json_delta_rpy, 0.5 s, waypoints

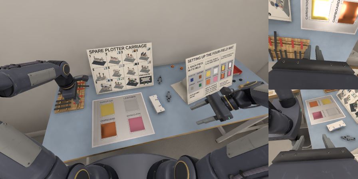R 295 -305 170, -1 73 -68, 100 0 -1, 65. L 443 292 123, 0 0 -100, -99 -17 0, 16. Base. Head -3 50. Camera 49 -3 664, 64 -3 -77, -5 -100 0

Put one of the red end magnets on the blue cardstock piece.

{"right": {"position": {"x": -0.4, "y": -0.6, "z": -0.1}}, "left": {"position": {"x": -0.3, "y": -0.6, "z": 0.4}}, "base": {"forward": 0.1, "left": 11.0, "turn_left": -0.4}}
